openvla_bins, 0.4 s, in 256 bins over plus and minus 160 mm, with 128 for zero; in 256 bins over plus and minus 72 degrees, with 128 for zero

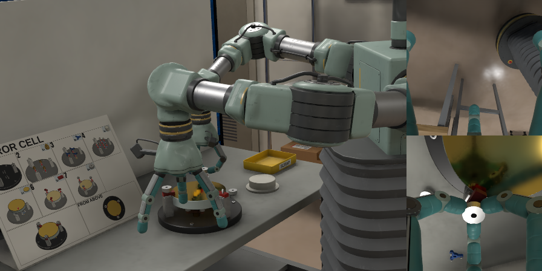R 1 107 1660, 6 96 27, -98 1 20, 20, tips 0 -19 132, 16 8 132, -16 8 131. L -38 146 1089, 6 96 27, -2 -27 96, 142, tips 0 82 147, 71 -41 147, -71 -41 147. Base. Camera 647, -6 -96 -27

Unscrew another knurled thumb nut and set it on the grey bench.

127 122 126 128 122 126 9 128 128 128 130 128 129 127 129 129 128 128 128 128 128 128 255 128 128 128 128 128 128 128 128 128 128 128 128
